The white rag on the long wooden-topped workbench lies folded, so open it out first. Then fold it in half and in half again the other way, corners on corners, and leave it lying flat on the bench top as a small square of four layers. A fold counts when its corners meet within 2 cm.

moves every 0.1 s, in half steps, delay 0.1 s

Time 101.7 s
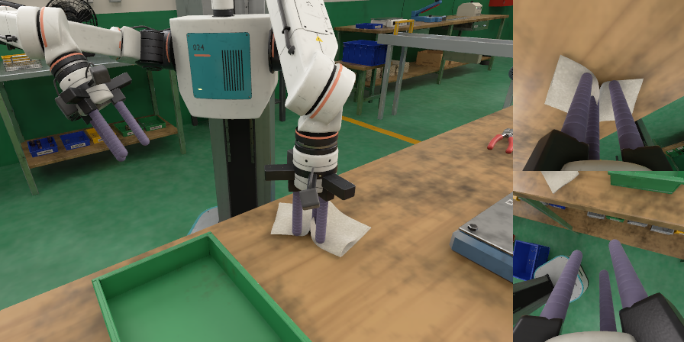C527 R440564395552582476500471404050e344510487 L522593369500600500400500501032e512475451

L503502506500500500490
L503502506499500502490
hold
L503502504
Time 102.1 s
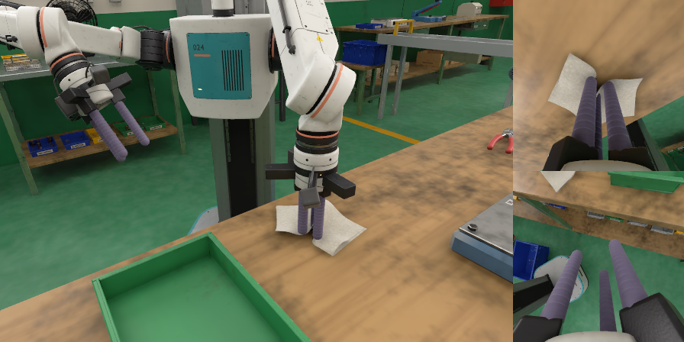C527 R440564395552582476500471404050e345510487 L522593369500600500400500501015e512474451

hold
L503502504500500500492
hold
L503504504
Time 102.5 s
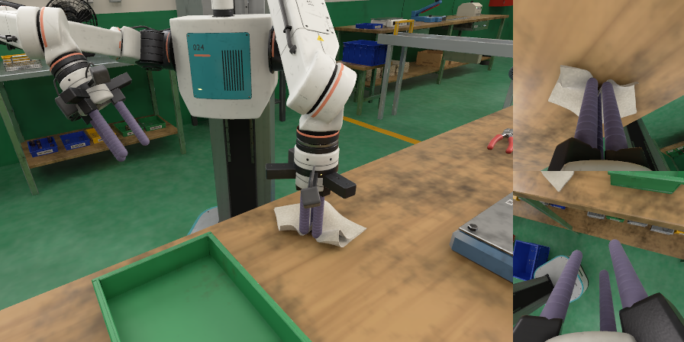C527 R440564395552582476500471404050e345510487 L522593370500600500400500501011e512474451

hold
L503502504500500500496
hold
hold
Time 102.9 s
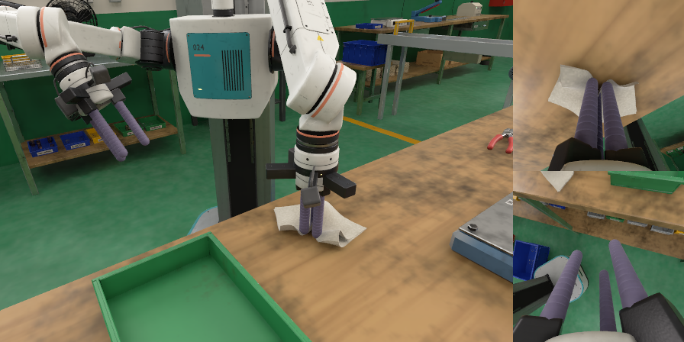C527 R440564395552582476500471404050e345510487 L522593370500600500400500500010e512474451

hold
L503500504
L503496504
L503488504
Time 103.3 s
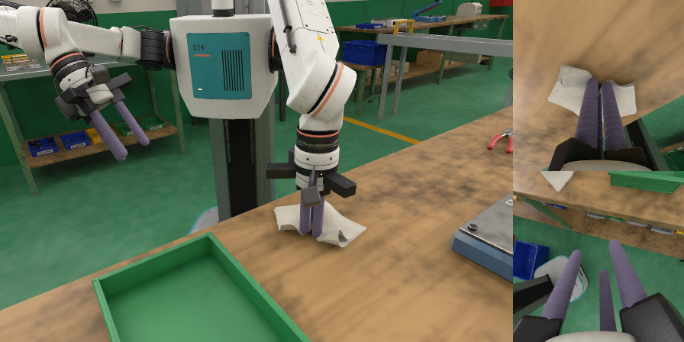C527 R440564395552582476500472404050e345510487 L522593370500600500400500500010e512474451

L501480503
L502470501
L502464501
L502464501
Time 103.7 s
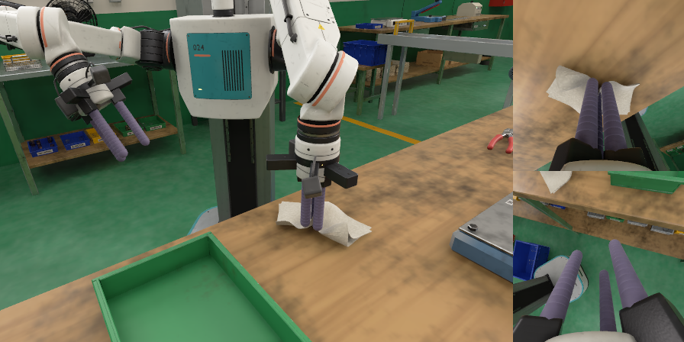C527 R441564395552582476500472404050e344510487 L522588370500600500400500500009e512472453

L501468503
L501480503
hold
hold
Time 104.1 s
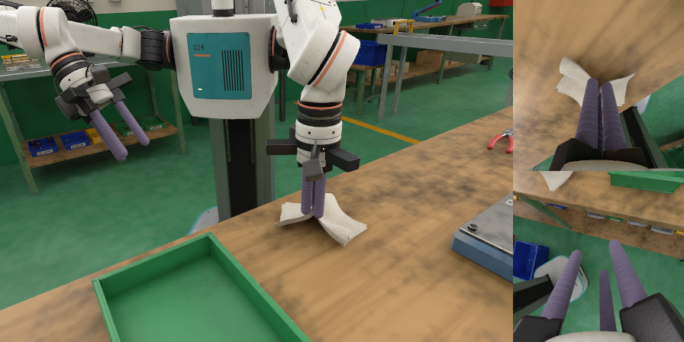C527 R440564395552582476500471404050e344510487 L522582370500600500400500501009e513470455

hold
hold
L501504503
L501514503
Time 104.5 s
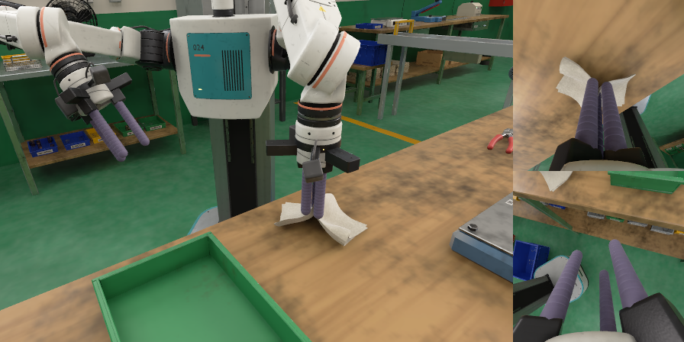C527 R441564395552582476500472404050e344510487 L522583370500600500400500501009e513470455

L502520501
L502522501
L501520503
L501516503500500500513
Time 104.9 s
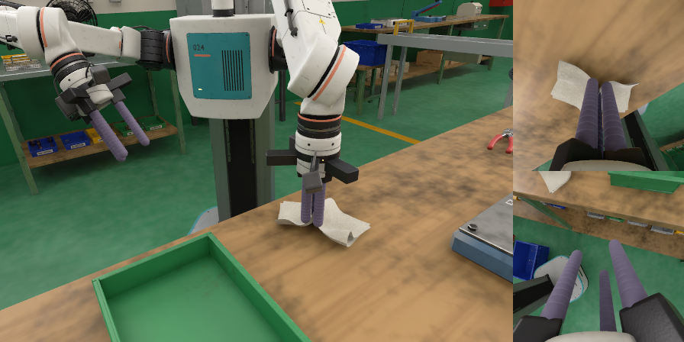C527 R441564395552582476500472404050e344510487 L522588370500600500400500500009e513471454

L500508500
L500502500500500500531
L501496503
L503490504498502499515
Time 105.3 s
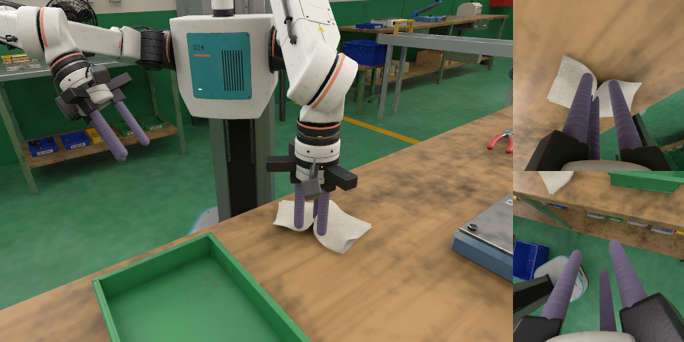C527 R441564395552582476500472404050e344510487 L522589370500600501400500500040e513473452

L505480507498514499500
L507474513500528500505
L509476516502534501500
L511480517500534500505e516488509
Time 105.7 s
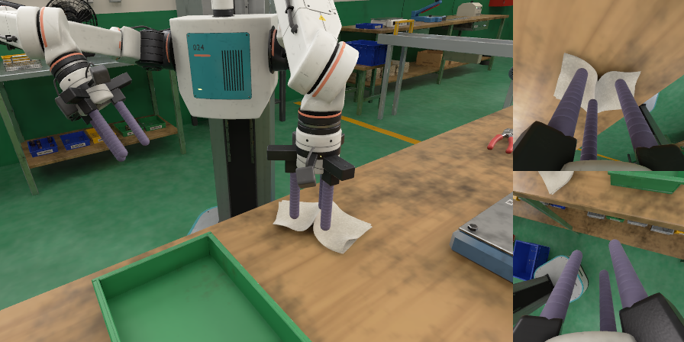C527 R440564395552582476500471404050e344510487 L523585371500600500401500515051e514470455

L512486520500534500500e513488510
L512490523500534500504e518488508
L514494524500534500500e521488507
L514496524499532502500e524490506
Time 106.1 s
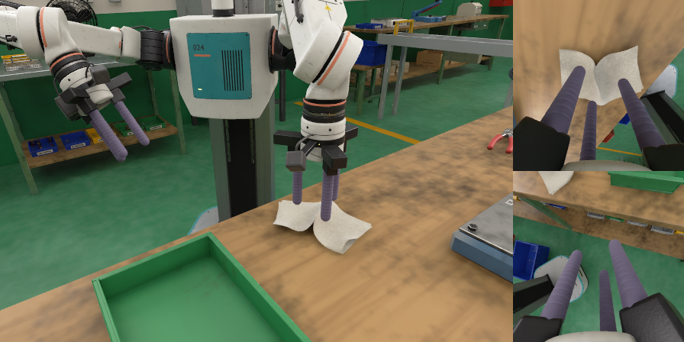C527 R440564395552582476500472404050e344510487 L526583376501600500408500540060e518466458

L514496524502532501500e524490506
L514496524500534500500e524492506
L514498524500534500500e524492506
L513500526500534500500e525492505
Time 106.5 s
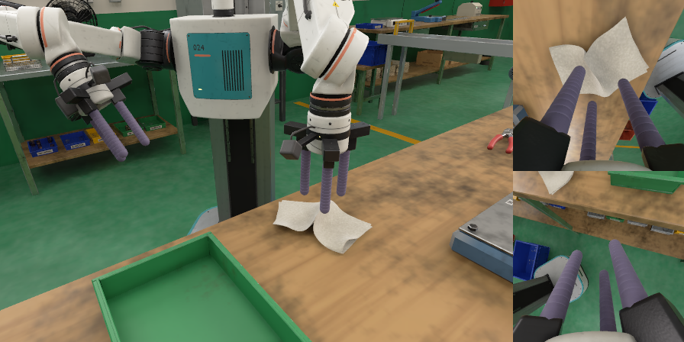C527 R441564395552582476500472404050e344510487 L529583381500600500422500562060e523462461

L514504524500534500500e524494502
L513508521500534500500
L512510520500534500500
L508508514500530500500
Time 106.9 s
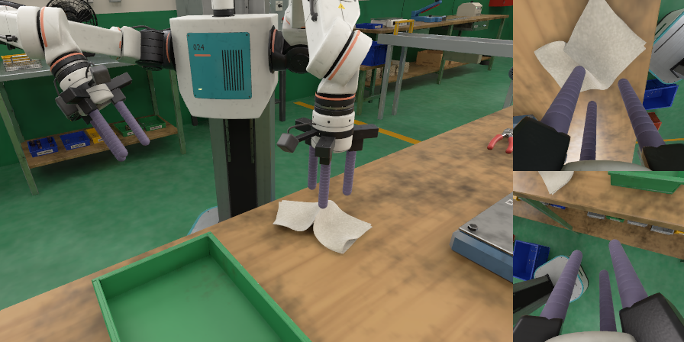C527 R441564395552582476500472404050e344510487 L531584385500600500441500581060e529460464

L504504509500518500500
hold
hold
L496510503
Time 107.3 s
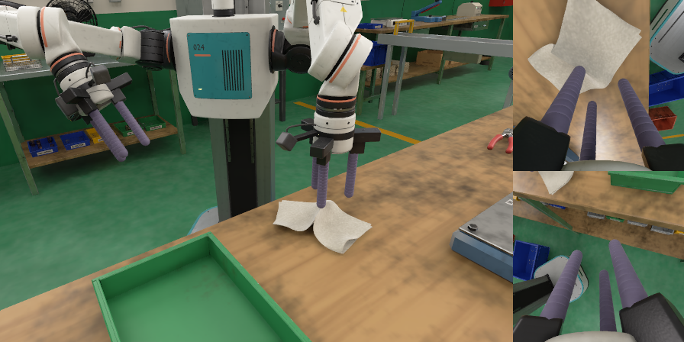C527 R441564395552582476500472404050e345510487 L532585387500600500450500587060e532460464

L495524502500500500497
L495530502
L497526501
L501520503
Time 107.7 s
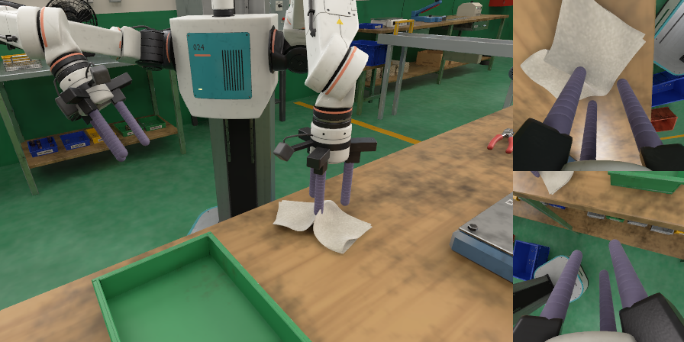C527 R441564395552582476500472404050e345510487 L531590387500600500451500587057e532461462

L501514503
L501508503
L501504503500500500494
L500504500
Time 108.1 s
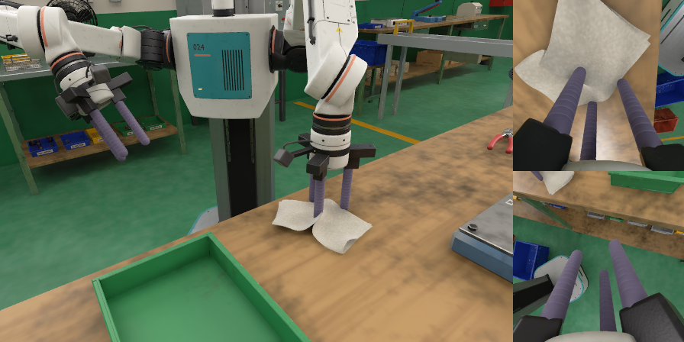C527 R441564396552582475500471404050e345510487 L531593387500600500451500587057e532462460

L500504500500500500490
L500504500502500501490
L500504500503500499490
L498504499
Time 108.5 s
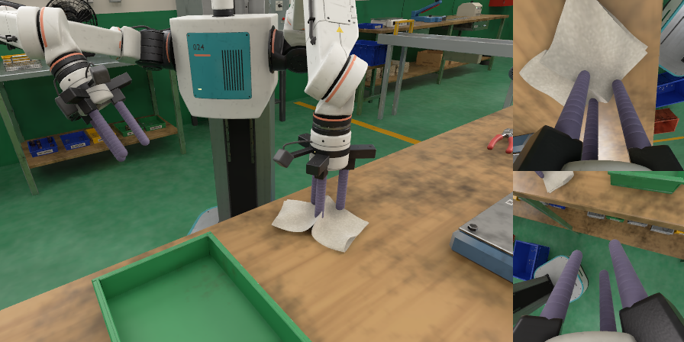C527 R440564396552582476500471404050e345510487 L531593386500600500451500587038e532463460

L498504499500500500490
L498504499
L498504499500498500490
L497504496500498500490
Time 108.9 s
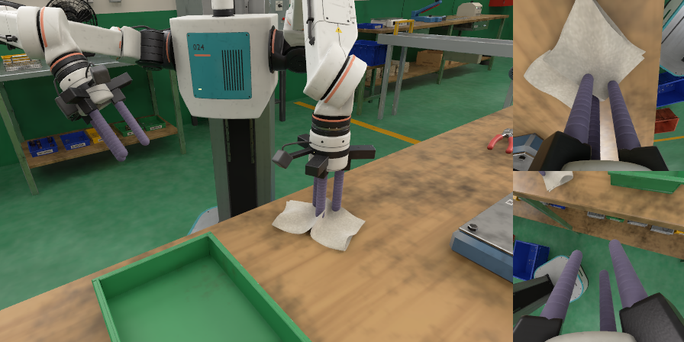C527 R441564396552582476500471404050e345510487 L530593385500600500451500587023e532463459

L498504499500500500493
L498504499
L498504499502500501491
L498504499502500501491
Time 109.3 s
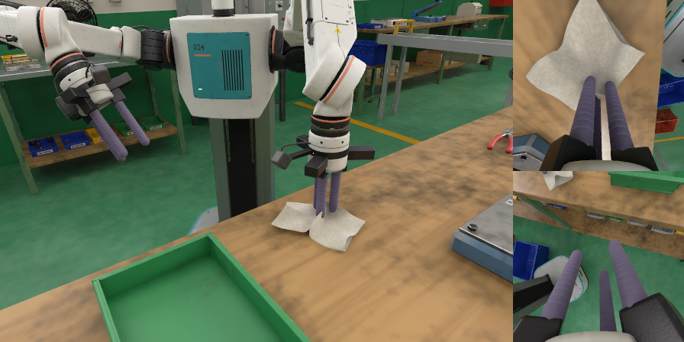C527 R441564396552582476500471404050e345510487 L530593384500600500450500587017e531463459

L499504502500500500491
hold
hold
hold
